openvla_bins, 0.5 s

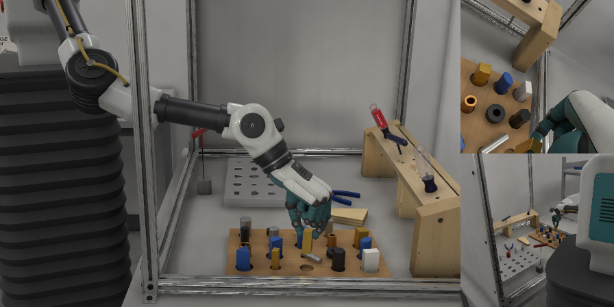R 142 142 973, 1 95 32, 94 10 -33, 3, tips 15 34 124, 16 60 125, 7 45 63, -10 42 56, -22 42 51. Base. Camera 1315, -1 -95 -32

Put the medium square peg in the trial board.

124 101 153 128 85 112 0 128 128 128 128 128 128 128 128 128 128 128 128 128 128 128 128 128 128
